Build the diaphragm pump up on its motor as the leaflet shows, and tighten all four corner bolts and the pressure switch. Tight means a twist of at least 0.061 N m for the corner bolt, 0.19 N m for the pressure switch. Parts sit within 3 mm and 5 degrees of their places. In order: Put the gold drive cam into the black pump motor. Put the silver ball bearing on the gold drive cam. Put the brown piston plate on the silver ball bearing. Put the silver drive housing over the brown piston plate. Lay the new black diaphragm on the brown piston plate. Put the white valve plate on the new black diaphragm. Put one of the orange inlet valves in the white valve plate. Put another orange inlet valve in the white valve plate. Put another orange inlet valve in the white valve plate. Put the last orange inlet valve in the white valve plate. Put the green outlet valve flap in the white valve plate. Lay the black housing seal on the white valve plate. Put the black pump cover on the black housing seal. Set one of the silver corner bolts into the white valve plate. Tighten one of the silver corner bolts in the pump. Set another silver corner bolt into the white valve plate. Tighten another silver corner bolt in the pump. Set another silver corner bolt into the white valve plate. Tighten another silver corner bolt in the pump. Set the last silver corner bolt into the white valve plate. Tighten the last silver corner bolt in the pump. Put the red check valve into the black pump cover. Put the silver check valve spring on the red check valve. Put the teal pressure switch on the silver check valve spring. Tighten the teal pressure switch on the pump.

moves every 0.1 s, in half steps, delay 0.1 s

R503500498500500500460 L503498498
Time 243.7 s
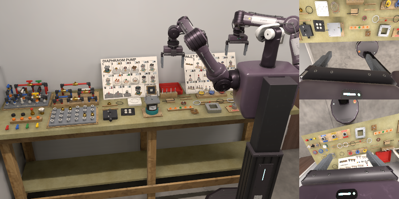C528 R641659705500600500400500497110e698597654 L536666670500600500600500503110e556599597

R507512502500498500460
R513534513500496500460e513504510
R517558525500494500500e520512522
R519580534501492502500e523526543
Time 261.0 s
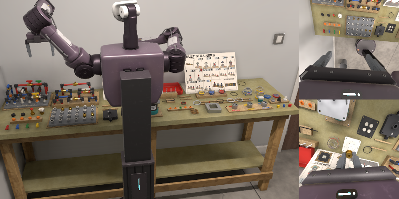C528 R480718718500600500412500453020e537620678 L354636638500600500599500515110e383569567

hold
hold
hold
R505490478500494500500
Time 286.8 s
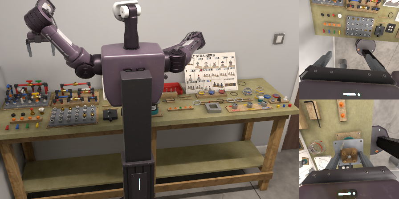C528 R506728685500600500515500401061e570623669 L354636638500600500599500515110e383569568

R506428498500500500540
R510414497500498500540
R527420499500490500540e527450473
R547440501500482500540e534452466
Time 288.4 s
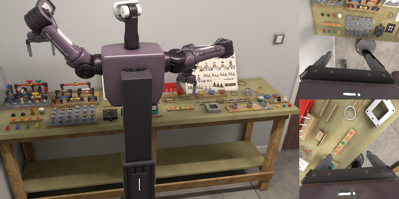C528 R568722691500600500584500446110e604627632 L354636638500600500599500515110e383569568

R596532509502460499500
R593530508502460499500
R595528507502460499500
R594528510502460499500
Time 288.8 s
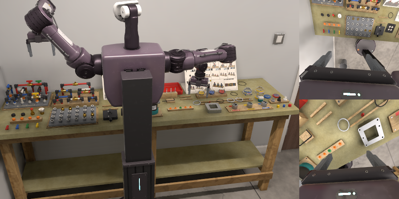C528 R589729693500600499597500474110e605630628 L355636638500600500599500515110e383569568

R594530510500460500500
R590536511500462500500
R568550505502472499500
R541560501502484499500e486520531
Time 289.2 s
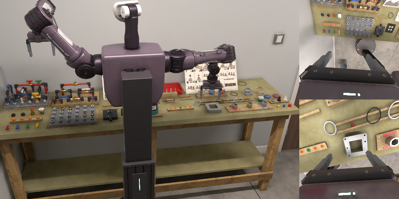C528 R610737696499600499600501503110e604631633 L355636638500600500599500515110e383569568

R519556498502492499500
R505542496
R499520498
hold
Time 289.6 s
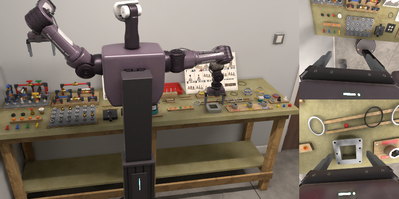C528 R614749696500600500600500508110e602634637 L355636638500600500599500515110e383569568

hold
hold
hold
hold
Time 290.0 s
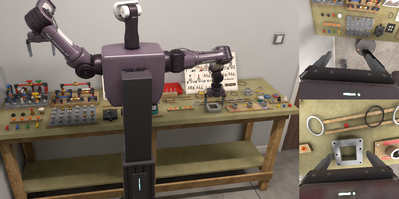C528 R614749696500600500600500508110e602634637 L355636638500600500599500515110e383569568

R498500497
R498504497
R496508498
R496508498
R498508497
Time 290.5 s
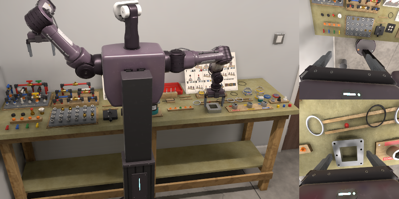C528 R613751696500600500600500508110e601635637 L355636638500600500599500515110e383569568

R500508497
R500508497
R499508498
R499508498
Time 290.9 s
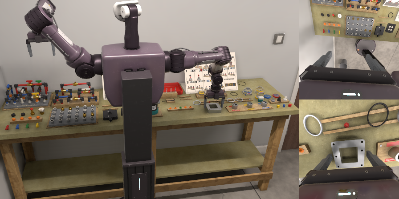C528 R613753696500600500600500508110e601636638 L355636638500600500599500515110e383569568

R499508498
R500508497
R500508497
R500506497
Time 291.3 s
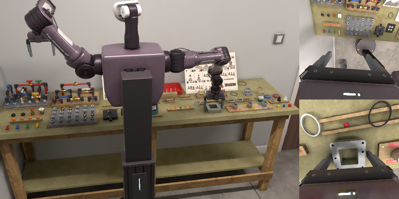C528 R613755696500600500600500508110e600637639 L355636638500600500599500515110e383569568

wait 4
R499498498500500500460
R499498498500500500460
R498498497500500500460
hold
hold
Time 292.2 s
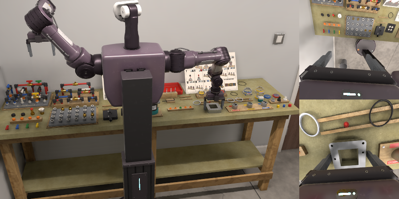C528 R613756696500600500600500508110e600637640 L355636638500600500599500515110e383569568

hold
hold
hold
R500498497500500500460
R500498497500500500490
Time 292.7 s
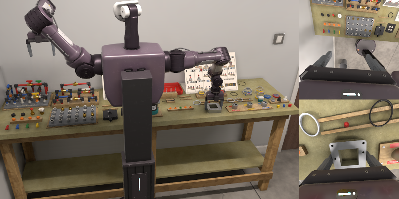C528 R613756696500600500600500508095e600637640 L355636638500600500599500515110e383569568

R499494498500500500490
R499474498500500500490
R499448498
R493422498
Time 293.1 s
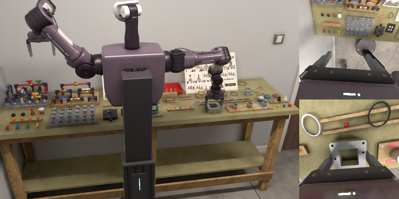C528 R613751696500600500600500508095e601635637 L355636638500600500599500515110e383569568

R482404496
R459406494
R437418491
R419434490500498500500
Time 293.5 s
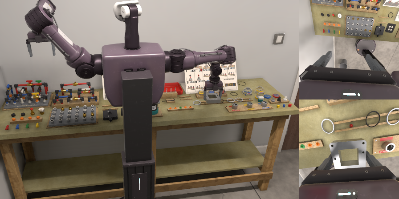C528 R605732695500600500600500508095e605631627 L355636638500600500599500515110e383569568

R406446490
R399454488
R400458487500498500500
R402460485
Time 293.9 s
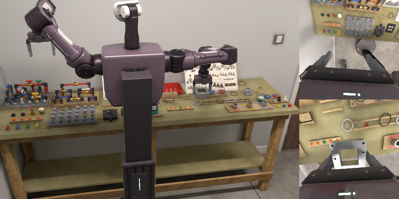C528 R584721693500600500600499509095e606630626 L355636638500600500599500515110e383569568

R406462487498498501500
R405462489
R403462487500498500500
R402462485e482484542
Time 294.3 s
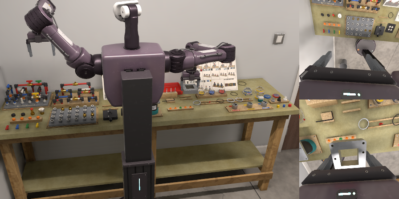C528 R563714691501600500599499511095e604628632 L355636638500600500599500515110e383569568

R398466484500498503500e474472548
R396474478500496503500e469466555
R398482474e462458558
R398492471500498500500e451456564
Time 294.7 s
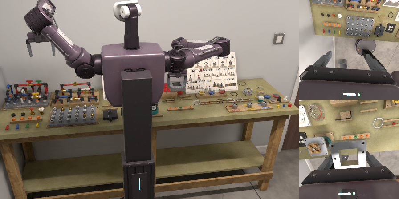C528 R540708687500600500599500512095e597621644 L354635638500600500599500515110e383569568

R402496470e444468565
R402494470500498500500
R404496469e430474563
R409500472500498503500e426472555
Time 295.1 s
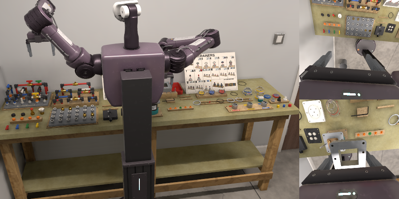C528 R518708681500600500599500513095e584615658 L354636638500600500599500515110e383569568

R423506477e432482546
R453518486500498500500
R485526494
R500518497
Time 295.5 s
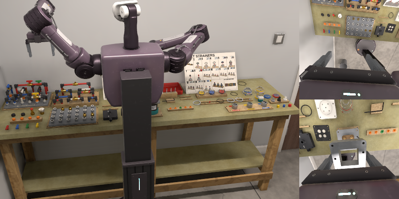C528 R507712678501600500599499515095e573614666 L354636638500600500599500515110e383569568

R504504499
hold
hold
R498498520
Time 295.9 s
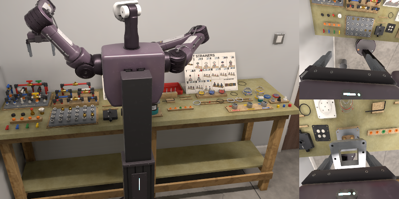C528 R507713678500600500599500515095e573614666 L354636638500600500599500515110e383569568

R495500542
R496504537
R498506520
R499504506
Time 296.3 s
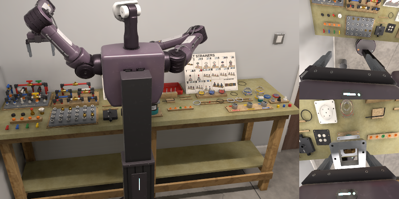C528 R506714685500600500599500515095e571615667 L354636638500600500599500515110e383569568

R502500499501500502500
hold
R502496496
hold
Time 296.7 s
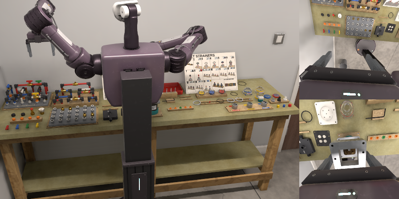C528 R506715685500600500599500515095e571615667 L354636638500600500599500515110e383569567

R502502499
R503506500
R502508499
R500508500
